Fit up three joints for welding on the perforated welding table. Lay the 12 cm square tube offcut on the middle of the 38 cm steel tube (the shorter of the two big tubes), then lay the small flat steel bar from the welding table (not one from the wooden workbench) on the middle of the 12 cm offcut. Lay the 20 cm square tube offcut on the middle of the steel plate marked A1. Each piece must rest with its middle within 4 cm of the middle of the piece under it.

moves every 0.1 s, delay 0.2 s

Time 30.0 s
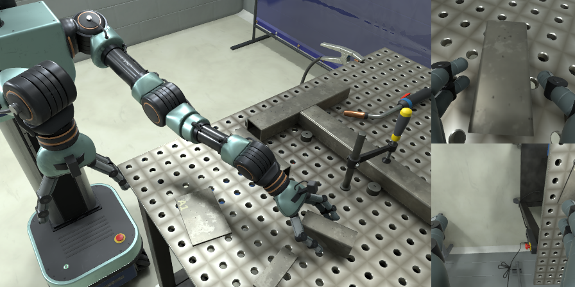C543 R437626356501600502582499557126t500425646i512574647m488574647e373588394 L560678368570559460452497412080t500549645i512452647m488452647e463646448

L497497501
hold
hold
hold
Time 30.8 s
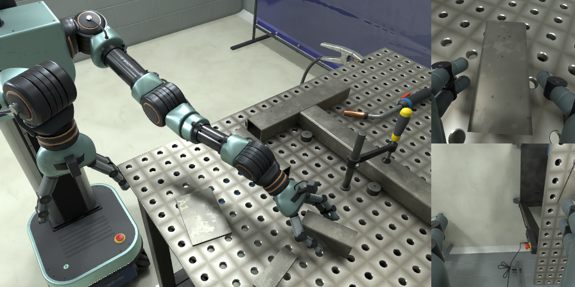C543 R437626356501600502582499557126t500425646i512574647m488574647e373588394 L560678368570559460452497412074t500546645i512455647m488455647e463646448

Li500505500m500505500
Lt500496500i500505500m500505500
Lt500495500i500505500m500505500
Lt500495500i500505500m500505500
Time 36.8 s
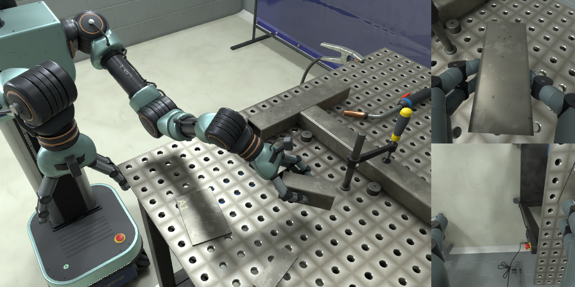C543 R437626356501600502582499557126t500425646i512574647m488574647e373588394 L547658386578559481480496402044t500531645i512470647m488470647e458661452

L496491522500486499500
L496491524500486500500
L497491525500486500500
L498491526500486500500
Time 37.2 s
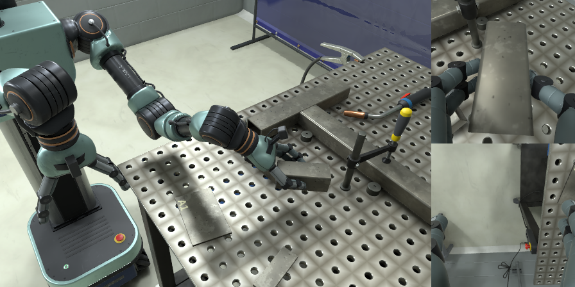C543 R437626356501600502582499557126t500425646i512574647m488574647e373588394 L546655395581559498500496400044t500531645i512470647m488470647e457661452

L499492529500486500500
L500492530501486500500
L502492532501486500500
L505493532500488499500
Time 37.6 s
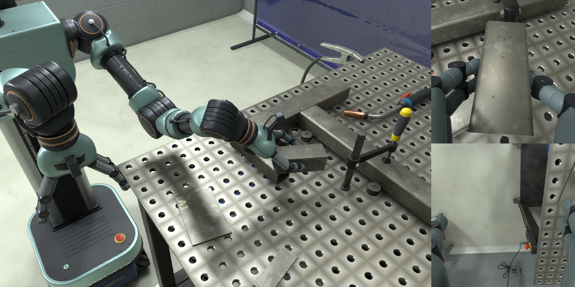C543 R437626356501600502582499557126t500425646i512574647m488574647e373588394 L547653407579559515521497402044t500531645i512470647m488470647e458661453

L509495534500489499500
L513496536500490500500
L513496536500491500500
L512497537500492500500
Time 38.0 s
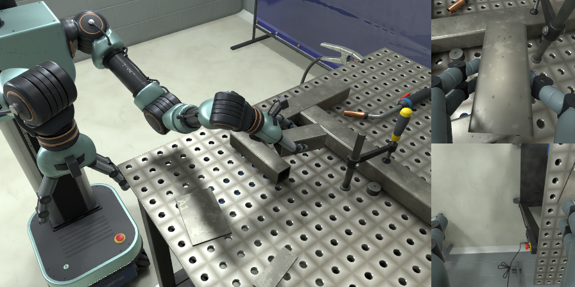C543 R437626356501600502582499557126t500425646i512574647m488574647e373588394 L551652422576559528537496407044t500531645i512470647m488470647e463660458

L510498536500494500500
L508498535500494500500
L509498536501494499500
L509499536501495499500
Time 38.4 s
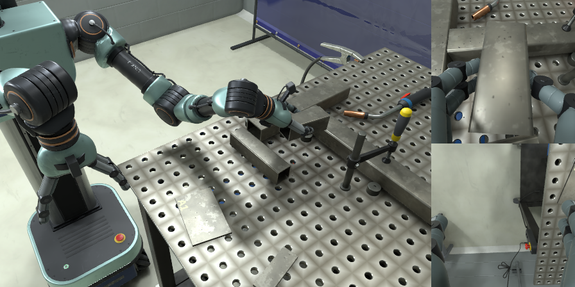C543 R437626356501600502582499557126t500425646i512574647m488574647e373588394 L557652438572559535546496412044t500531645i512470647m488470647e468661468

L508500536500496500500
L506501534500496500500
L504501533500496500500
L503502532500497500500
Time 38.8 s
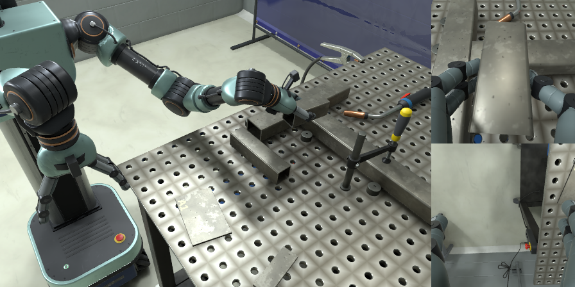C543 R437626356501600502582499557126t500425646i512574647m488574647e373588394 L561653453570559541552497415044t500531645i512470647m488470647e473661481

L503502530500498500500
L503501527500498500500
L503500525500498499500
L502500524500498499500
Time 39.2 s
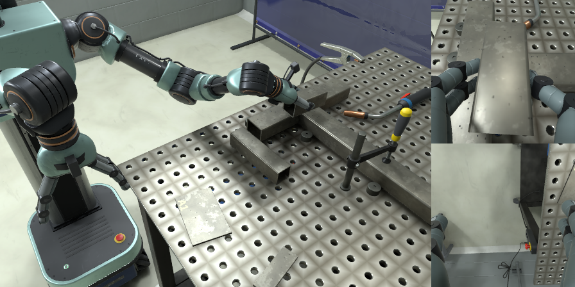C543 R437626356501600502582499557126t500425646i512574647m488574647e373588394 L563656466568559543556497417044t500531645i512470647m488470647e475661494

L502501522500498500500
L501501519
L501500517500499500500
L500499515
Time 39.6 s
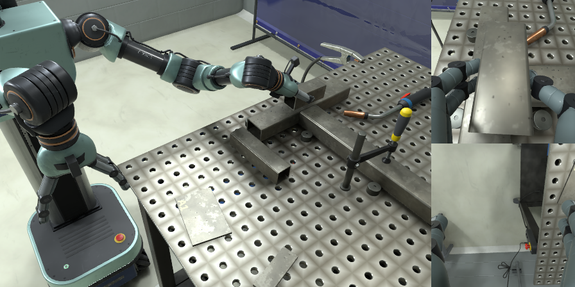C543 R437626356501600502582499557126t500425646i512574647m488574647e373588394 L564657476567559545557497418044t500531645i512470647m488470647e476658505

L500498512500499500500
L499498509
L499498506
L498499503
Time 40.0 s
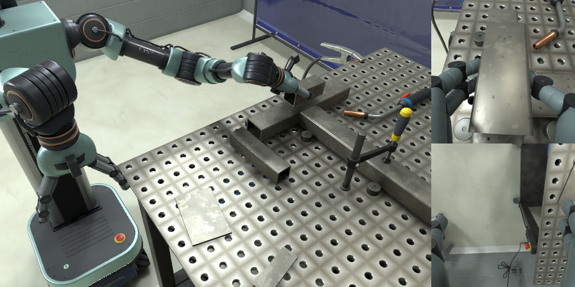C543 R437626356501600502582499557126t500425646i512574647m488574647e373588394 L565658481566559546559497419044t500531645i512470647m488470647e477656511

L498498502
hold
hold
hold
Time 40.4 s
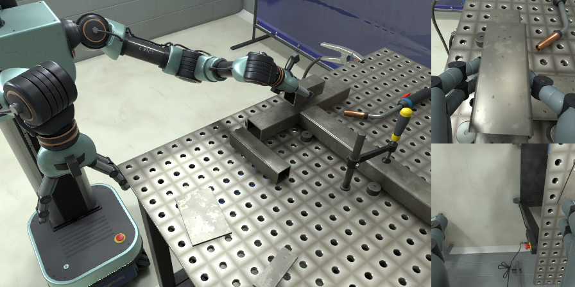C543 R437626356501600502582499557126t500425646i512574647m488574647e373588394 L566659482566559546558497419044t500531645i512470647m488470647e477656512

L497497501
L497498500
L497500500
L497502500
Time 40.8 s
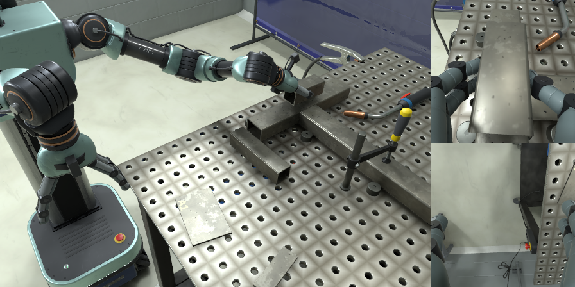C543 R437626356501600502582499557126t500425646i512574647m488574647e373588394 L565659482566559546559497419044t500531645i512470647m488470647e477656512

L496503499
L495503498
L495504499
L496504500
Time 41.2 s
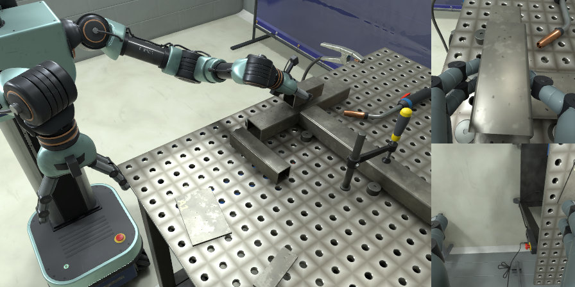C543 R437626356501600502582499557126t500425646i512574647m488574647e373588394 L565661482566559546558497419044t500531645i512470647m488470647e476657512

L497503500
L496501500
L496500500
L497500500
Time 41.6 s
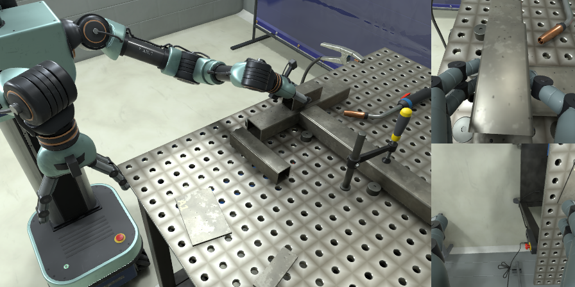C543 R437626356501600502582499557126t500425646i512574647m488574647e373588394 L564664481567559546558497419044t500531645i512470647m488470647e476658513

hold
hold
L498501501t500483495i500513497m500513497
Lt500494499i500505499m500505499
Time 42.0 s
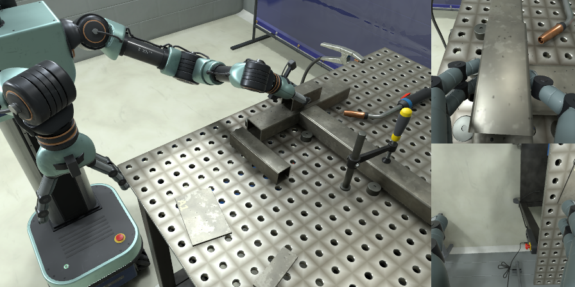C543 R437626356501600502582499557126t500425646i512574647m488574647e373588394 L564664481567559546558497419044t500531645i512470647m488470647e475658513

Lt500501500i500499500m500499500
Lt500502500i500498500m500498500
Lt500503500i500497500m500497500
Lt500503500i500496500m500496500
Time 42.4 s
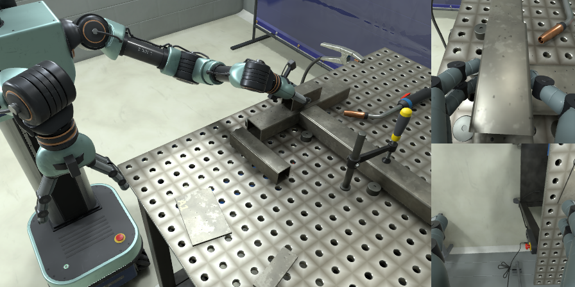C543 R437626356501600502582499557126t500425646i512574647m488574647e373588394 L564664481567559546558497419048t500534645i512469647m488468647e475658513

Lt500508500i500491500m500492500
Lt500506500
Li500495500
hold
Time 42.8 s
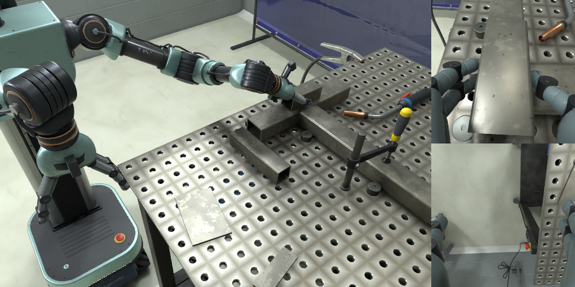C543 R437626356501600502582499557126t500425646i512574647m488574647e373588394 L564664481567559546558497419061t500540645i512462647m488462647e475658513

hold
hold
hold
L498497500t500504500i500496500m500496500
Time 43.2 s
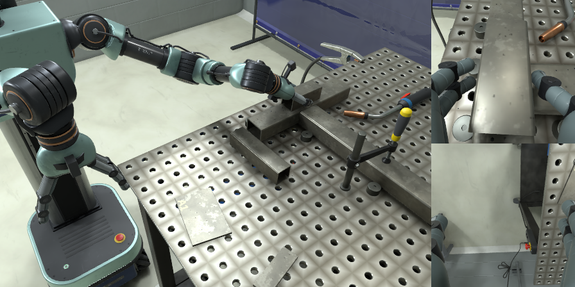C543 R437626356501600502582499557126t500425646i512574647m488574647e373588394 L564664481567559546558497419064t500541645i512460647m488460647e475658513

L498495500t500513500i500487500m500487500
L498492500t500520500i500480500m500480500
L498488500t500525500i500475500m500477500
L497485500t500523500i500482501m500482501
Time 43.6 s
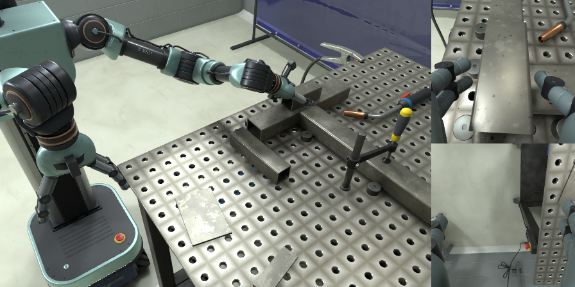C543 R437626356501600502582499557126t500425646i512574647m488574647e373588394 L564663481567559546558497419086t500552646i512449647m488449647e476658513

L497483499t500514500i500488500m500489500
L497480496500501500500i500492499m500491499
L496477494t500502499
L495476492500502500500
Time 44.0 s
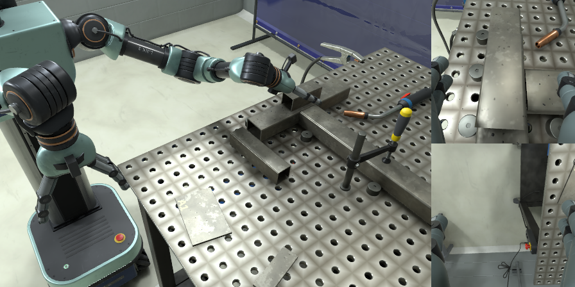C543 R437626356501600502582499557126t500425646i512574647m488574647e373588394 L563656480567559545558497419126t500574646i512429647m488430647e477656511

L494474489499502500500t500501500i500499500
L493475483499504501500
L493478477499505502500
L494482472499506502500
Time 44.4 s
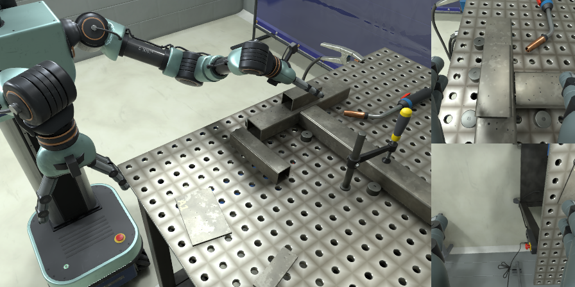C543 R437626356501600501582499557126t500425646i512574647m488574647e373588394 L561646475568560542555496416126t500576645i512426647m488426646e478655504

L494488468499508502500
L492495465499509502500
L491501464499509502500
L491503462499510502500
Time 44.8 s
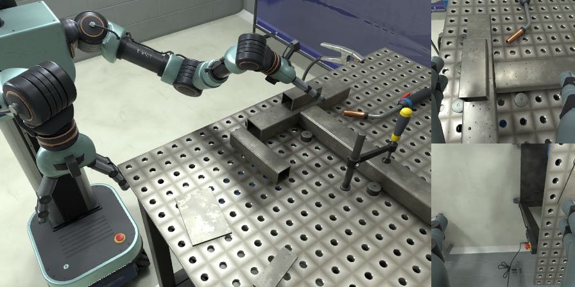C543 R437626356501600502582499557126t500425646i512574647m488574647e373588394 L559641461570564533545497411126t500576646i512426647m488426646e478655490

L491502461499511502500
L490503461500511502500
L489505459500511502500
L487505458499511502500
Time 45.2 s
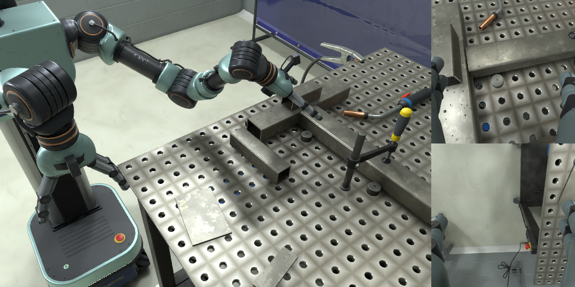C543 R437626356501600502582499557126t500425646i512574647m488574647e373588394 L556643443572566521531497405126t500576646i512426647m488426646e475657478

L485504456499511502500
L485504457500512502500
L484505458500512502500
L483504459500512501500
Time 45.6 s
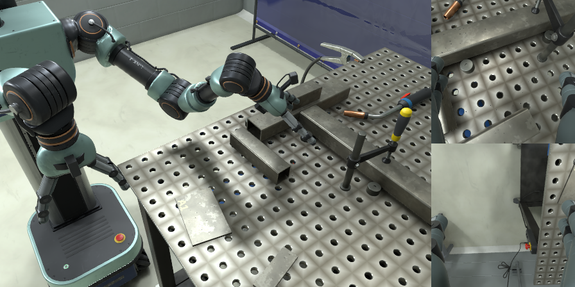C543 R437626356501600502582499557126t500425646i512574647m488574647e373588394 L551646424572569509514498401126t500576646i512426647m488426646e469658466

L482505459501512501500
L482506458501512501500
L483506459500512501500
L484507459500513501500
